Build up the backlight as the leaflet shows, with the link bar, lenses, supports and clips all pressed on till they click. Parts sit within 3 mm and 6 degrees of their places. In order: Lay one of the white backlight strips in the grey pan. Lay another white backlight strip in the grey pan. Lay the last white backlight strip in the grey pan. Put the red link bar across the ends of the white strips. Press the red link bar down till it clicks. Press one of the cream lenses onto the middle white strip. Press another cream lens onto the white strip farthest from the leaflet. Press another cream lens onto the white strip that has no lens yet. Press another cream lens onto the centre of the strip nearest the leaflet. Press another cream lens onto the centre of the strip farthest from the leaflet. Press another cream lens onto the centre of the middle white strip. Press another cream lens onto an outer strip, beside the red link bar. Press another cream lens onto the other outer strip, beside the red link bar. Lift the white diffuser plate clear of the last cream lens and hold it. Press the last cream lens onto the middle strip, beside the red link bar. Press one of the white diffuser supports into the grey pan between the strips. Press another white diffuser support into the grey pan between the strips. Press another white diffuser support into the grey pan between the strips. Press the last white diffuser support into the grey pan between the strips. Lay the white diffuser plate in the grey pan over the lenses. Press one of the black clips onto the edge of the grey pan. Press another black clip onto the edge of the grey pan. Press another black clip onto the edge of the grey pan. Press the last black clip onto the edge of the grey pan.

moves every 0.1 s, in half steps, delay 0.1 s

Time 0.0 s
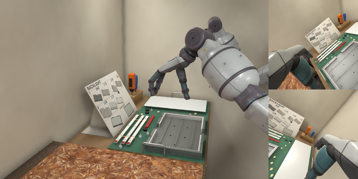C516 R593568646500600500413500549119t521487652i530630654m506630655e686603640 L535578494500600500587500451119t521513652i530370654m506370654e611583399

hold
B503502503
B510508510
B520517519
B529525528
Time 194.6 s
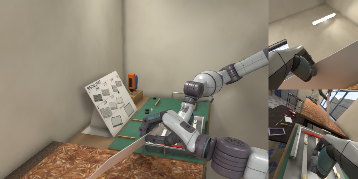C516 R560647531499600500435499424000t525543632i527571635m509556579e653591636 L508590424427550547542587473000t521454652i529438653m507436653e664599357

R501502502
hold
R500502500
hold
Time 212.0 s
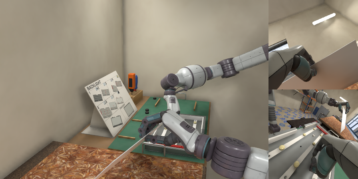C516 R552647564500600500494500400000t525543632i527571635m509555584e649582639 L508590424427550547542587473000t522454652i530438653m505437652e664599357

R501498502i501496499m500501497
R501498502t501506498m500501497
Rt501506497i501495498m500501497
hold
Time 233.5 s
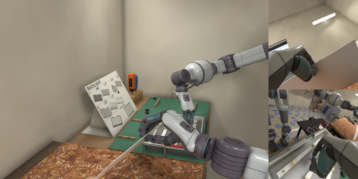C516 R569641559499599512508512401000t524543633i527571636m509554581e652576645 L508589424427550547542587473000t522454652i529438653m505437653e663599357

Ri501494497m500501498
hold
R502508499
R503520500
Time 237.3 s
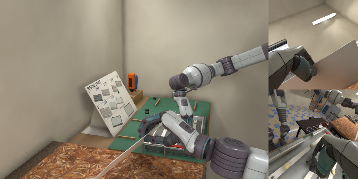C516 R566646553499599512508512401000t524543633i527571636m509555579e648579641 L507590424427550547542587473000t521454652i528438653m505437653e663599357

hold
hold
hold
Rt500503499i500497499
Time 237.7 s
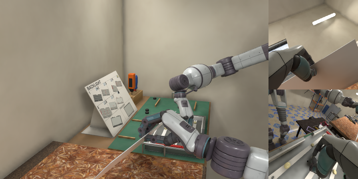C516 R566647554499599512508512401000t524543633i527571636m509555579e648579640 L508589424427550547542587473000t521454652i528438653m505437653e663599357

Rt501500500i500499500 Lt503476490m502508495
Rt500499500i500501500
hold
Rt500499500i500502500
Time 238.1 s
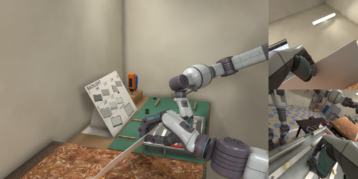C516 R566647553499599512508512401000t524542633i527571636m509555579e648579640 L508589424427550547542587473000t521454652i529438653m506437653e663599357

Rt500498500i500503500m500500501
Rt500496500i499506500m500499507
Rt500497500m500500507
Rt500499500m500500508
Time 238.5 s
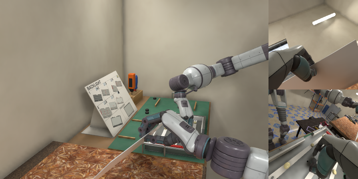C516 R566647553499599512508512401003t524540633i527574636m509555581e648579640 L508590424427550547542587473000t521454652i529438653m507437653e663599357

Rm500500507
Ri500500499m500500506
hold
hold
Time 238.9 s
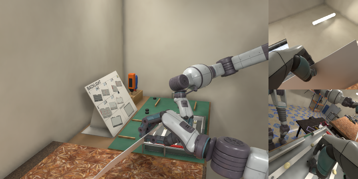C516 R566647553499599512508512401006t524539633i526577636m509554591e648579640 L508590424427550547542587473000t521454652i529438653m507437653e663599357

hold
Rt500502500i500499500
Rt500505500i501495500
hold
Rt500504500i501495500
Rt500503500i500495500
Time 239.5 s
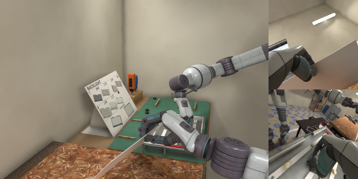C516 R566647553499599512508512401000t524543633i527573635m509555592e648579640 L508590424427550547542587473000t521454652i529438653m507437653e663599357

Rt500503500
Rt500500498i500499499
Rt501503497i501498498m500500497
Rt501505497i501496497m500499496
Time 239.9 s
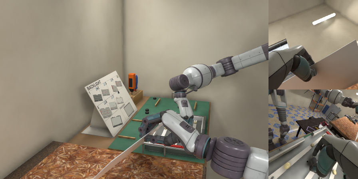C516 R566647553499599512508512401000t524544634i527571636m509555592e648579640 L508589424427550547542587473000t521454652i529438653m507437653e663599357

R500496500t501505498
R501488502t501506498i501495498m500500496
R507476510m500500496
R513470518m500500496
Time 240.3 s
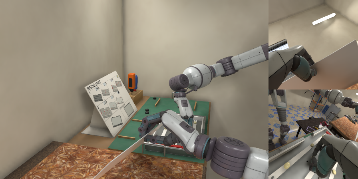C516 R566646554499599512508512401000t524544633i527571635m509554588e648579641 L508590424427550547542587473000t521454652i529438653m507437653e663599357

R517474525m500500496
R517486525
R510494515m500500496
hold
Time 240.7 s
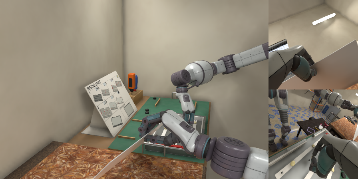C516 R569641558498599512508512401000t524544634i528571635m509554583e652576645 L508589424427550547542587473000t521454652i529438653m507437653e663599357

hold
Rm500502498
R500502500
R498512501e497498500
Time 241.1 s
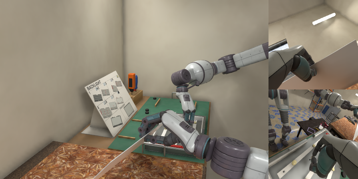C516 R569641558499599512508512401000t524544634i528571635m509555580e652576645 L508590424427550547542587473000t521454652i529438653m507437653e663599357

R497524502
R497524502
R498518501
R500510500
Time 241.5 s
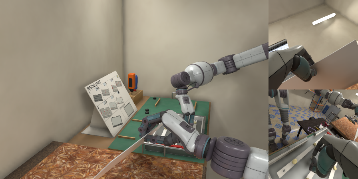C516 R569645559499599512508512401000t524544634i528571635m509556579e652577644 L508590424427550547542587473000t521454652i529438653m507437653e663599357

R502508499
R503508500
R501510502
R500514500
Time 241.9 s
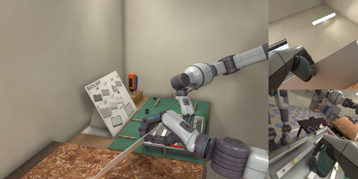C516 R569647559499599512508512401000t524544634i528571635m509556578e652578644 L508589424427550547542587473000t521454652i529438653m507437653e663599357

R500520500
R501520502
R501518502
R500508500
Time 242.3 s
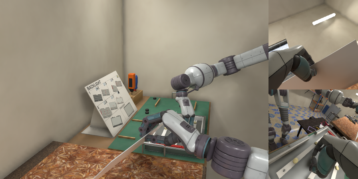C516 R569647559499599512507512401000t524543632i528571634m509556579e652578644 L508589424427550547542587473000t521454652i529438653m507437653e664599357

R500500500
hold
R500500500
hold
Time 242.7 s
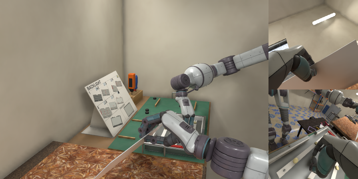C516 R569647559499599512508512401000t524544633i528571635m509556578e652578644 L508590424427550547542587473000t521454652i529438653m507437653e663599357

hold
R500496500
R500490500 Lt504475490i500521489
R499486498
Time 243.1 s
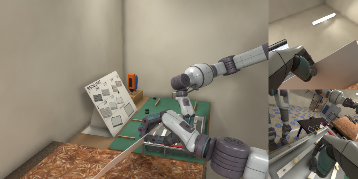C516 R569647559499599512508512401000t524544633i528571636m509556578e652578644 L508590424427550547542587473000t521454652i529438653m507437653e663599357

R500484500i500493497
hold
R500498500
R500500500
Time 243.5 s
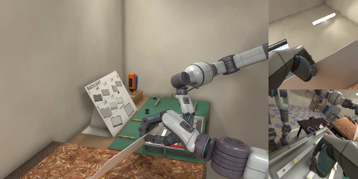C516 R569644559499599512508512401000t524544634i527571636m509556578e652577644 L508589424427550547542587473000t522454652i530438653m507436653e663599357

hold
hold
R502498499
R498496497
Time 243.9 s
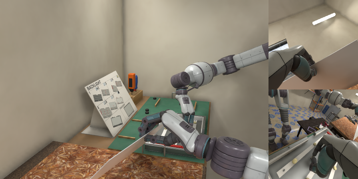C516 R569644559499599512508512401000t524544634i527571636m509556578e652577644 L508589424427550547542587473000t522454652i530438653m507436653e663599357

R488498479
R479502463
R484510470
R492514489
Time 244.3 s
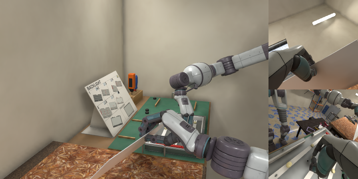C516 R566644554499599512508512401000t524544634i527571636m509556578e649578642 L508589424427550547542587473000t522454652i530438653m507436653e663599357

R500514500e499500498
R501510502
hold
hold
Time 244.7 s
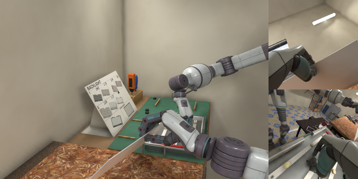C516 R565647554499599512508512401000t524544634i527571636m509556578e647579640 L508589424427550547542587473000t522454652i530438653m507436653e663599357

hold
hold
Rt500505498i501495498
Rt500502499i500498499
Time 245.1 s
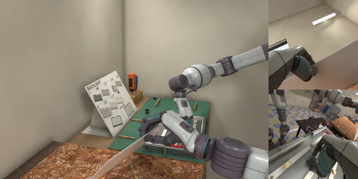C516 R565647553499599512508512401000t524544634i527571636m509556578e647579640 L508590424427550547542587473000t522454652i530438653m507436653e663599357

Rt500499500i500501500
hold
Rt500498500i500502500
hold
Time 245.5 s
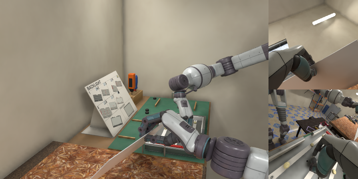C516 R565647553499599512508512401000t524543634i527572636m509556578e647579640 L508590424427550547542587473000t522454652i530438653m507436653e663599357

Rt500496500i499505500m500499506 Lt505475490i499520489m500509495
Rm500500507
Rm500500507
Rm500500507
Rm499499506
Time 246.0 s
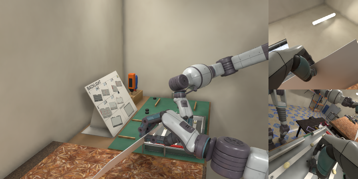C516 R565647553499599512508512401006t524539634i526577636m509556585e647579640 L508590424427550547542587473000t522454652i529438653m507436653e663599357

Ri500500499m499499505
Rm500500502
Rm500500502
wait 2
Rt500504499i500497500
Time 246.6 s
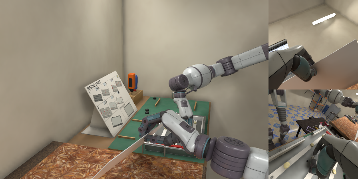C516 R565647553499599512508512401006t524539634i526577635m508554593e647579640 L508590424427550547542587473000t522454652i529438653m507436653e663599357

Rt500506499i501495500
hold
Ri501495500
Rt500502500i500495500
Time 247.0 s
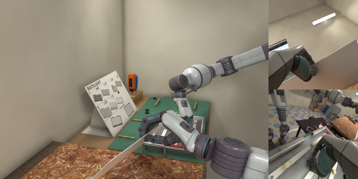C516 R565647553499599512508512401000t524544633i527572635m508555593e647579640 L508590424427550547542587473000t522454652i529438653m507436653e663599357

Rt500498500i499500500
Rt500501498i500499498m500500499
Rt501504497i501497497m500499496
R501498502t501506498i501494498
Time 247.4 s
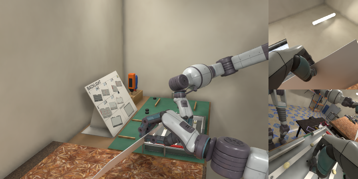C516 R565647553499599512508512401000t524543633i527571635m508555592e647579640 L508590424427550547542587473000t522454652i529438653m507436653e663599357

R503492500m500500496
R503482505m500500496
R509472516m500500496
R513472522m500500496
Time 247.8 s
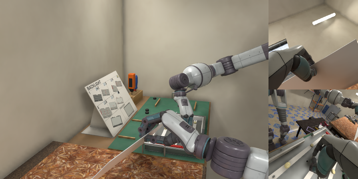C516 R566644554499599512508512401000t524543633i527571636m508554587e648578641 L508590424427550547542587473000t522454652i529438653m507436653e663599357

R516480526
R514490520m500500496
hold
R501500502m500500497
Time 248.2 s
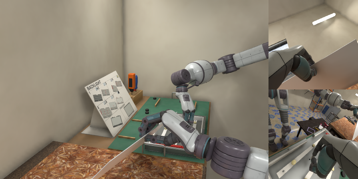C516 R569641559499599512508512401000t524543633i527571636m508554582e652576645 L508589424427550547542587473000t522454652i529438653m507436653e663599357

Rm500501498
hold
R500506500
R501518502m500501499
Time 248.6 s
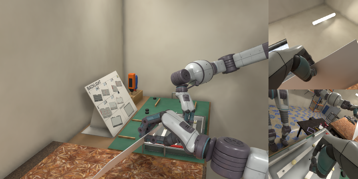C516 R569641559499599512508512401000t524543633i527571636m508555580e652576645 L508590424427550547542587473000t522454652i529438653m507436653e663599357

R503524500
R502520499
R502514499
R500510500
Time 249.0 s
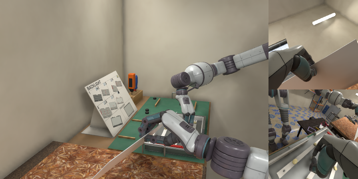C516 R569645559499599512508512401000t524543633i527571636m508556579e652578644 L508590424427550547542587473000t522454652i529438653m507436653e663599357

R500508500
R500508500
R500512500
R500514500
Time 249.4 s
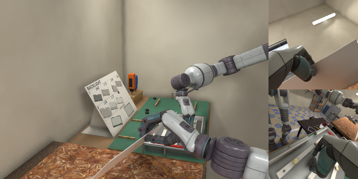C516 R569647559499599512508512401000t524543633i527570635m508556579e652578644 L508589424427550547542587473000t522454652i529438653m507436653e663599357

R501516502
R501514502
R501510502
R501504502
